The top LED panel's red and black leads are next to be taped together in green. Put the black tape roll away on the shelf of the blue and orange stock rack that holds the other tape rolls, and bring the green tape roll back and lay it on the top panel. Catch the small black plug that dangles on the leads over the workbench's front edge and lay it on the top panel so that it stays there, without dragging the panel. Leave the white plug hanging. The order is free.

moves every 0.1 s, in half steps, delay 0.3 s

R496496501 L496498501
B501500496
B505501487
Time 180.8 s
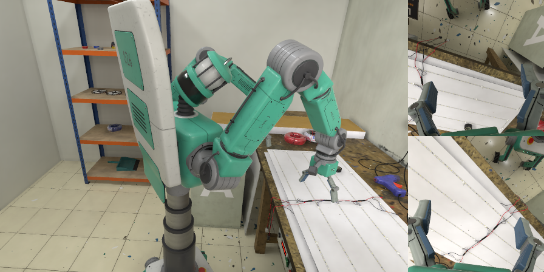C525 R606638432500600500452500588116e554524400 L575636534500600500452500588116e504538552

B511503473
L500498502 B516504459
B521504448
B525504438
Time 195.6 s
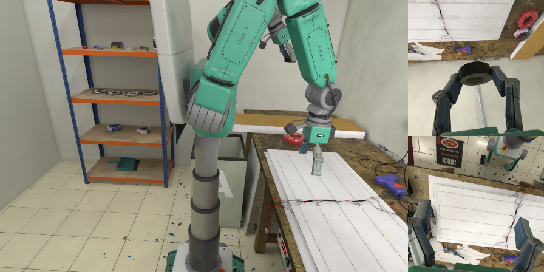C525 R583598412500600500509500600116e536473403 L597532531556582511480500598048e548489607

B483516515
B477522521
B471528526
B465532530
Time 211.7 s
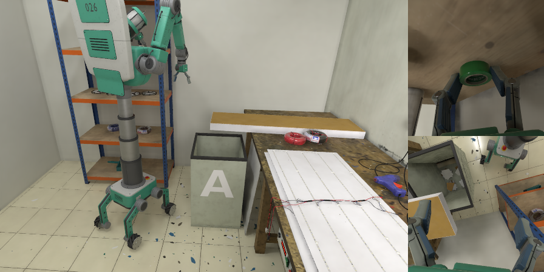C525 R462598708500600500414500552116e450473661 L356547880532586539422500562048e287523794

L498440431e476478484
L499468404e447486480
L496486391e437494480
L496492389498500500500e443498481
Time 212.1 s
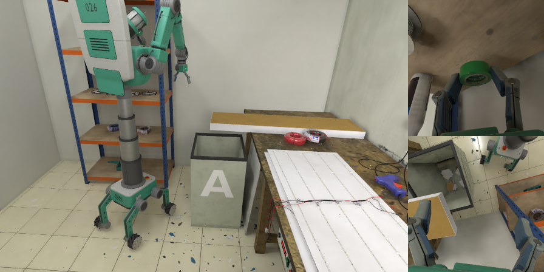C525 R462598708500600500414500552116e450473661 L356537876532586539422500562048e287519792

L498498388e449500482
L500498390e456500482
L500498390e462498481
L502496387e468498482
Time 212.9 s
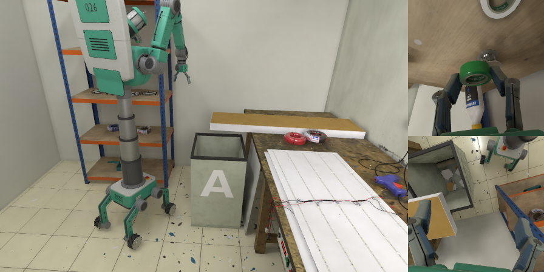C525 R462598708500600500414500552116e450473661 L355532833531586540421500562048e265516783

L512498389498478500500e513466483
L514496389498472500500e523456481
L518496388498470502500e533448481
L519496390498470502500
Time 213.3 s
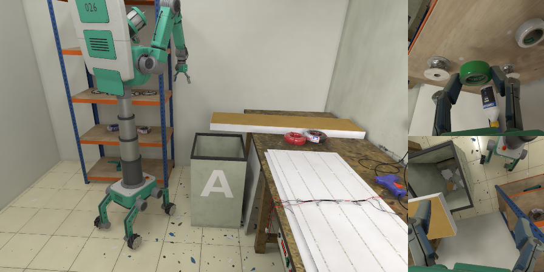C525 R461598708500600500414500552116e450473662 L356532811530586542418500558048e261513779

L520498396498472500500
L518498407498474500500
L514498428498480500500
L508498449498486500500
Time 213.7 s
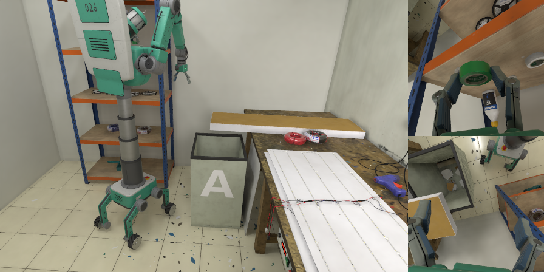C525 R462598708500600500414500552116e450473662 L360532788520586547408499540048e267502774

L503498475
L500498490
hold
hold
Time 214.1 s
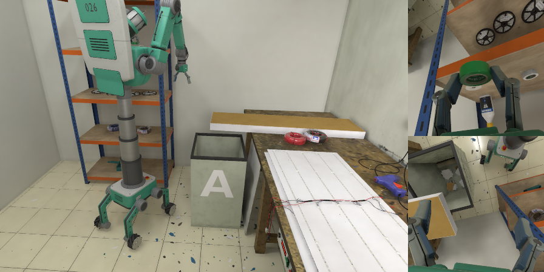C525 R462598708500600500414500552116e450473662 L363532773512586549403499526048e275493768

hold
hold
hold
L500498498
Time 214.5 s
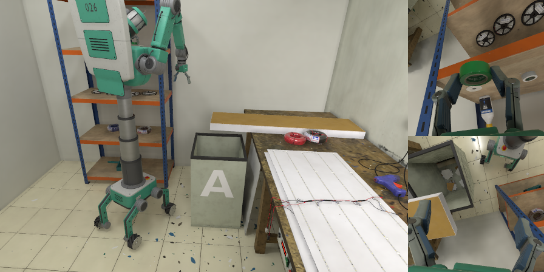C525 R462598708500600500414500552116e450473662 L363532772512587548403500525048e275492768

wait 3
B498498497
B494494490
B487487479
B480479467
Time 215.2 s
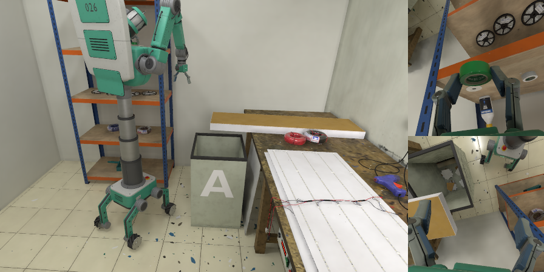C525 R462598708500600500414500552116e450473662 L363532773512587548403500525048e275492768

B473472457
B467466447
B461461438
B456457431
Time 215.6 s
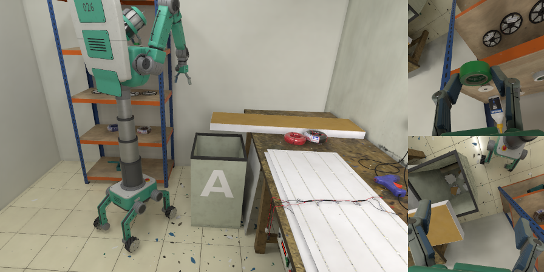C525 R465598693500600499418501558116e451473650 L371533765516587547405500532048e283492766

B453455425
L491496498 B450454421
B448453419
B447452418
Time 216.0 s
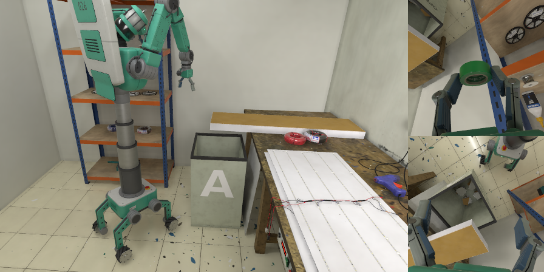C525 R474598649499600500430499572116e451473612 L395532737524587543413499549048e306491756

B449452420
B451454423
B454456427
B458460434
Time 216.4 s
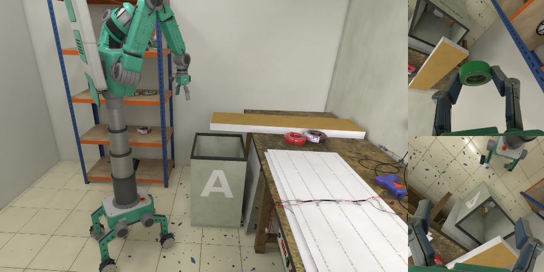C525 R470598594500600500449500586116e439473565 L414532698533587537427499568048e331492739

L493498505500500498500 B464464442
L494500511 B470470451
B476476461
B483483472
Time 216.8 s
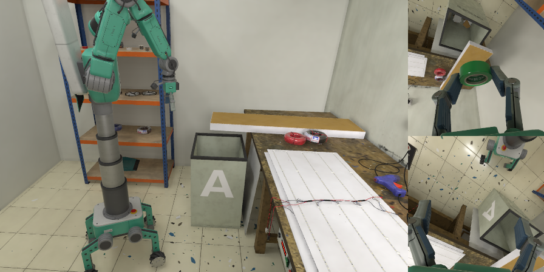C525 R457598548500600501468499595116e420473525 L423532661540587530442499582048e351492718

B490490483
B498496494
B505497500
B512494501
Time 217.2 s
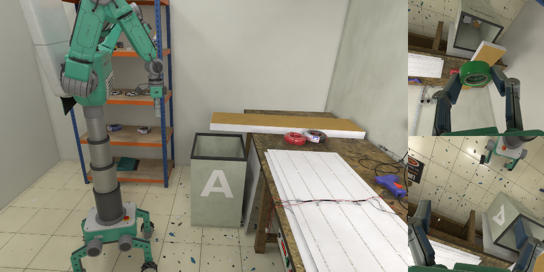C525 R446598526500600501478499598116e405473505 L424532642544586525451499587048e359493705

B519490501
B527486500
B533483500
B539480500
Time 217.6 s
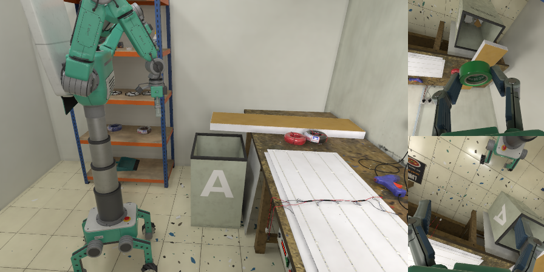C525 R449598527500600500478500598116e406473503 L427533643544587524451500587048e363493703

B545478500
B550475500
B554473500
B558472500
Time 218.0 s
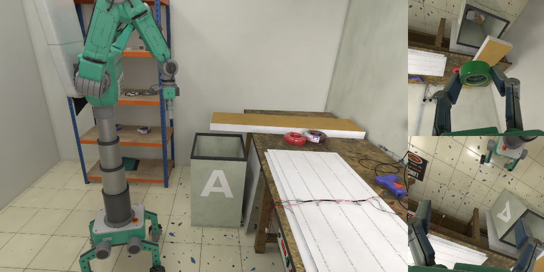C525 R465598521500600500478500598116e421474498 L444532637544587525451500587048e378492698

B562470500
B564468500
B566467500
B566467500
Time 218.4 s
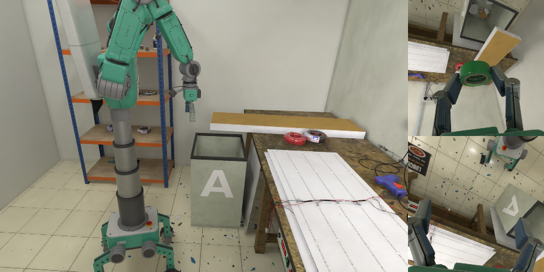C525 R490598515500600500478500598116e445473492 L469532631544587524451500587048e402492692

L497496495 B566467500
B565467500
B564468500
B561469500
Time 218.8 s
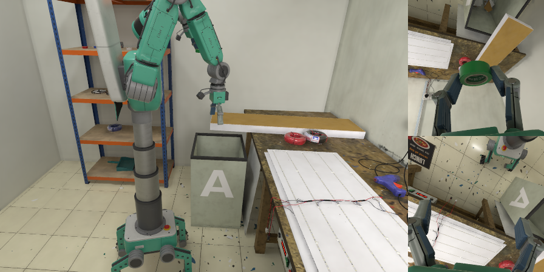C525 R520598507500600500478500598116e475473485 L499532623544587524451500587048e431492685

B558471500
B554473500
B550475500
B545477500
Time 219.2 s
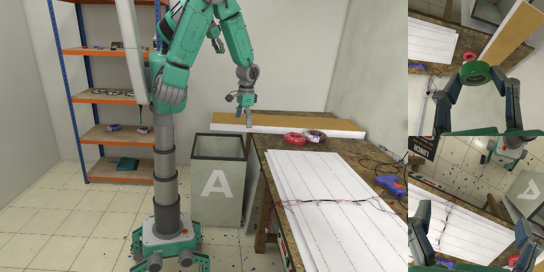C525 R549598499500600500478500598116e503473477 L528532616544587525451500587048e460492677

B539480500
B533484500
B526487500
B519490500
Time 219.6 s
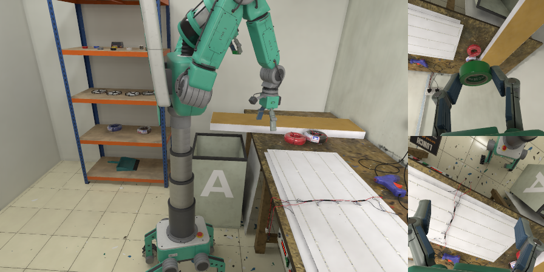C525 R571598493500600500478500598116e526473471 L550532610543587525451500587048e483492671

B512494500
hold
hold
hold
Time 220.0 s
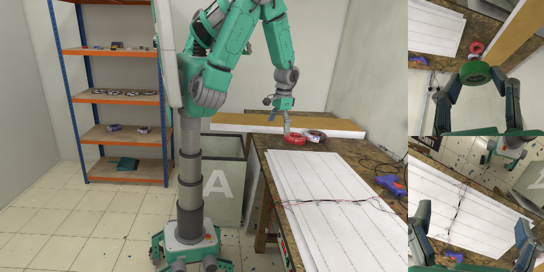C525 R582598490500600500478499598116e539473468 L561532606543587525451499587048e495492668

hold
hold
hold
hold
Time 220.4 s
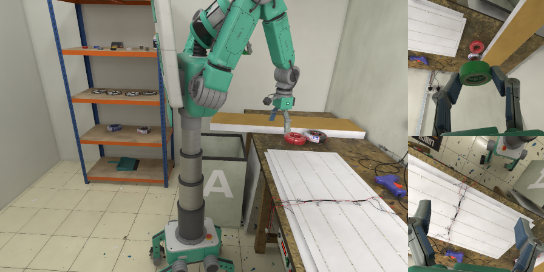C525 R582598491500600500478500598116e540473468 L561532607544586525451500587048e497492668

hold
hold
hold
hold
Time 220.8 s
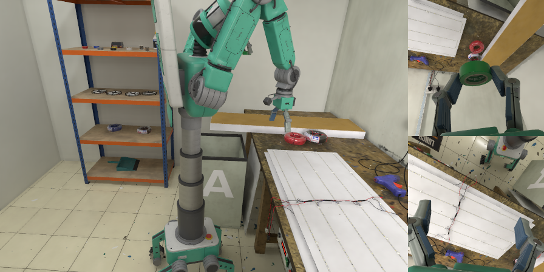C525 R582598491500600500478500598116e540473468 L561532607544587524451500587048e497492668

L504512491500502500500
L513530483500504500500
L523554473500506500500
L532572465500510500500e552508485
L537584460500512500500e564512481
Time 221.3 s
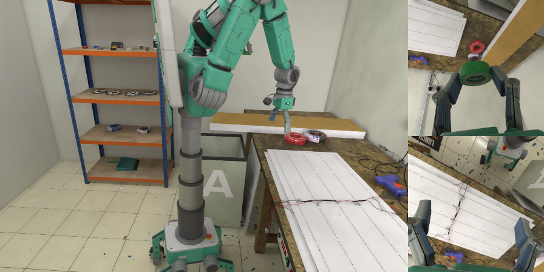C525 R582598491500600500478500598116e540473468 L561533607544587524452500588048e498492668

R500502498500500500460 L540590457500512500500e567514476
R495516497500502498460 L540592457500512498500e570516472
R493534493501504496460 L538590456498512498500e571520469
R490562492501506494500 L538590458498512498500e573524467
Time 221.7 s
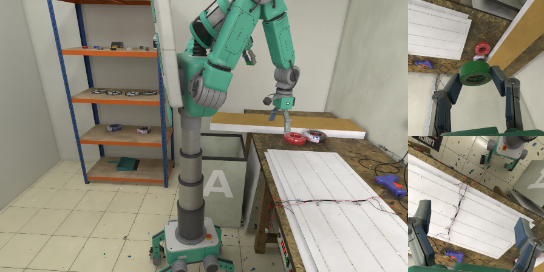C525 R582598491500600500478500598116e540473468 L568548601545587522457499590048e507493664

R488586490501508494500 L540592457500512500500e575528467
R487600488500508492460 L541592459500512500500e576534462
R485606489502510489460 L541592459498512498500e574540461
R483606487502510489460 L540590457498512498500e569544460
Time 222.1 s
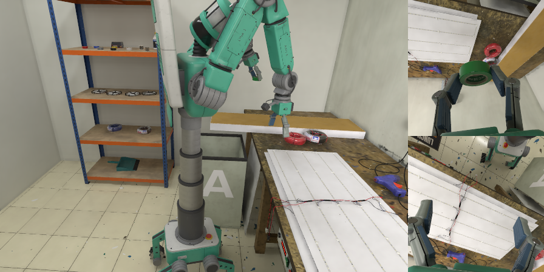C525 R581606490502600500481500598106e546476472 L577567592547587518464500593048e522497658

R483606487500510490460 L538590458500512498500e569550458
R483606487500510490474 L538590458500512498500e567556458
R485606489500510488500 L541590459500512498500e563560459
R485606489502510487500 L541590459500512500500e559564458
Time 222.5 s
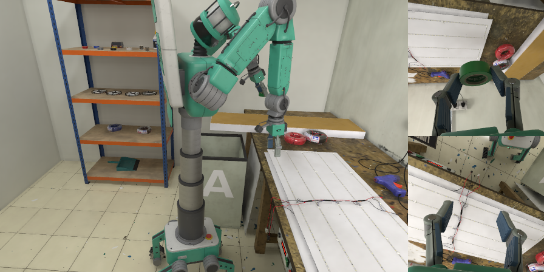C525 R579628488508600501488500599061e564490487 L586587584548587514472500596048e537504649

R485606489502510489500 L539590460500512500500e555568458
R484606489500510490500e554636516 L538590458498512498500
R485606489500510490500e546636497 L540590457498512498500
R485606489500510490500 L541590459500512498500
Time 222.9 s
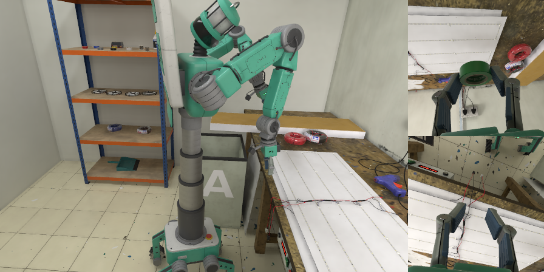C525 R577651485516599500495501600035e580515500 L595607575549587511480499598048e551516639

R486606491500510488500 L541590459500512498500
R487606495500506482500e514638487 L541590459500512498500e521544473
R487606496499504476500e503644485 L541590459500512498500e526582456
R489606496498502472500e485646495 L541590459500512498500e522592459
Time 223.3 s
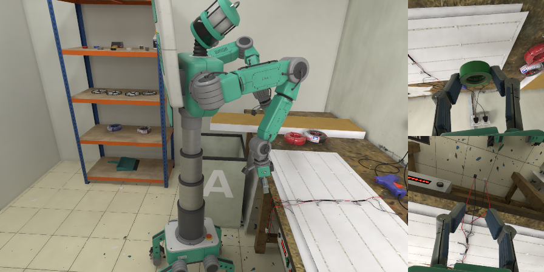C525 R574675483522598499502500600035e590544502 L604627567549587506489500599048e560530630

R492606500498500468500e474646485 L541592459500510500500e516592456
R494606501497500466500e465642478 L542590463500512498500
R496602499497500466500 L539590462500512498500
R498586502499500464500 L538588464500512498500
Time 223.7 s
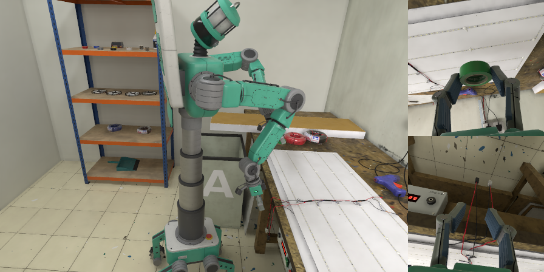C525 R572698482537593498506500600035e590574501 L613647558550587502497500600048e566547620

R503566504498500462500 L538582466498510498500
R505556503498500460500 L530570476498508498500
R507552503496500460500 L524556487
R507548503496500462500 L518548496
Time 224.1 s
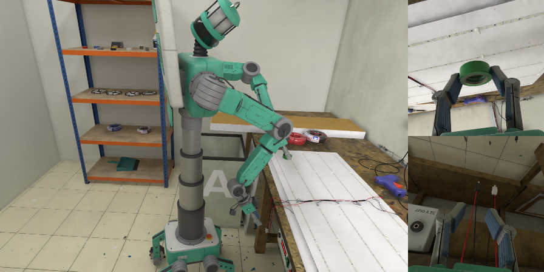C525 R571719481558581497506500600035e580603497 L622666549549587498505499600048e567564609

R507544503497500466500 L514546499
R506534501499500474500 L513540502
R504520501501500484500 L511532502
R504506501500500492500 L504518501
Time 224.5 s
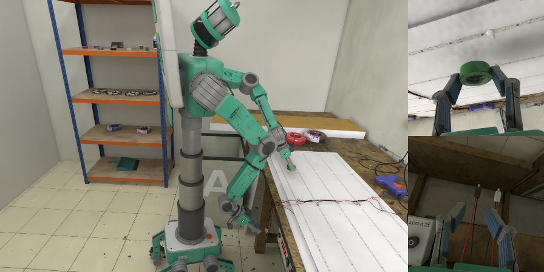C525 R573732482579562495506500600035e565622495 L627680545549587495509500600048e565577602

hold
R500498502 L498498502
hold
hold
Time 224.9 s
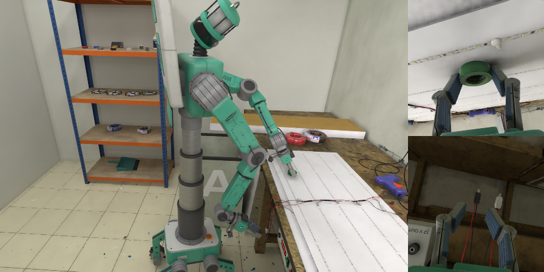C525 R573737481586550495506500600035e556631492 L630687545550587495509500600048e563584598

hold
hold
R498496502
hold
hold
R500496502
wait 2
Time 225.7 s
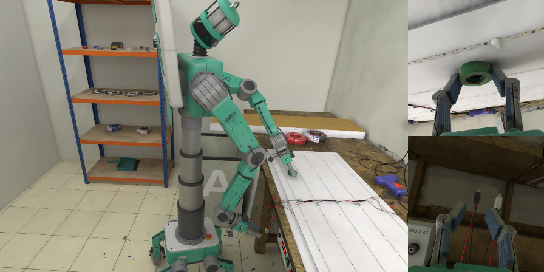C525 R574737482586550495506500600035e556631492 L630687545550587495509500600048e563584598

R510508500 L496498503500500500528
R524520499
R538526498 L492488502
R543526500 L488476502e505486515
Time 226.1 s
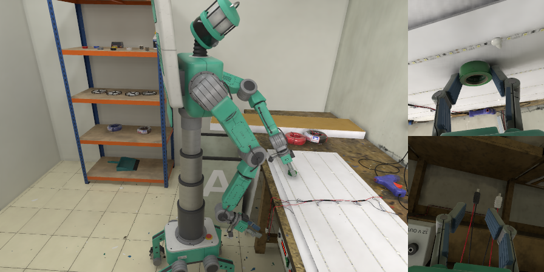C525 R574737482586550495506500600035e556631492 L630687545550587495509500600048e563584598

R538522498 L486460503
R530516498500500500465 L482454504
R516506499 L484460503
L486472503
